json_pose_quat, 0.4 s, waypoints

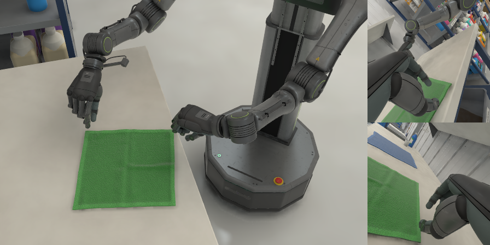R 785 -382 83, 36 11 -93, 88 27 38, 16, tips 18 32 148, 18 79 149, 8 52 88, -12 48 78, -26 47 71. L 670 -108 71, 5 -44 -90, 11 89 -43, 18, tips 18 -30 149, 18 -79 150, 8 -52 89, -12 -48 79, -25 -46 71. Camera 1467 323 1120, -59 -32 -74, -48 87 1
{"right": {"position": [0.785, -0.382, 0.083], "rotation": [0.114, 0.583, 0.790, 0.155], "gripper": 0.016, "thumb": [0.018, 0.032, 0.148], "index": [0.018, 0.079, 0.149], "middle": [0.008, 0.052, 0.088], "ring": [-0.012, 0.048, 0.078], "little": [-0.026, 0.047, 0.071]}, "left": {"position": [0.670, -0.108, 0.071], "rotation": [0.036, 0.047, 0.973, -0.224], "gripper": 0.018, "thumb": [0.018, -0.030, 0.149], "index": [0.018, -0.079, 0.150], "middle": [0.008, -0.052, 0.089], "ring": [-0.012, -0.048, 0.079], "little": [-0.025, -0.046, 0.071]}}

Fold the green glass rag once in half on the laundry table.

{"right": {"position": [0.790, -0.383, 0.099], "rotation": [0.091, 0.588, 0.794, 0.124], "gripper": 0.015, "thumb": [0.019, 0.033, 0.148], "middle": [0.008, 0.052, 0.089], "little": [-0.025, 0.047, 0.070]}, "left": {"position": [0.679, -0.098, 0.085], "rotation": [0.056, 0.044, 0.979, -0.190], "gripper": 0.015, "thumb": [0.018, -0.032, 0.148], "middle": [0.007, -0.052, 0.088], "ring": [-0.012, -0.048, 0.078]}}
